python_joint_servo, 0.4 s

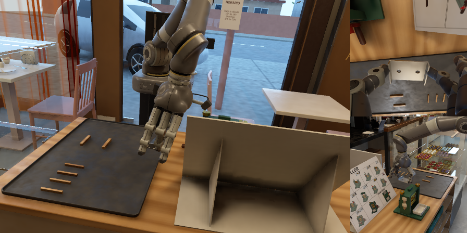R joints -46 42 -42 86 -1 76 -10, 636 153 113, -2 -14 -99, 99 -16 1, 77, tips 0 -52 176, 30 99 175, 0 49 178, -30 100 174. Torso joints 756. Base. Camera 1291 245 464, -91 -10 -39, -14 99 9
arm.servo_j([-0.806, 0.728, -0.731, 1.504, -0.009, 1.329, -0.178])
arm.gripper.move(0.077)
arm.move_thumb(0.000, -0.052, 0.176)
arm.move_index(0.030, 0.099, 0.175)
arm.move_middle(0.000, 0.049, 0.178)
arm.move_ring(-0.030, 0.100, 0.174)
torso.move(0.756)
base.move(0.000, 0.000, 0.000)

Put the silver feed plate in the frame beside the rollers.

arm.servo_j([-0.930, 0.845, -0.885, 1.400, 0.108, 1.560, 0.404])
arm.gripper.move(0.062)
arm.move_thumb(0.000, -0.024, 0.171)
arm.move_index(0.030, 0.094, 0.176)
arm.move_middle(0.000, 0.008, 0.168)
arm.move_ring(-0.030, 0.100, 0.175)
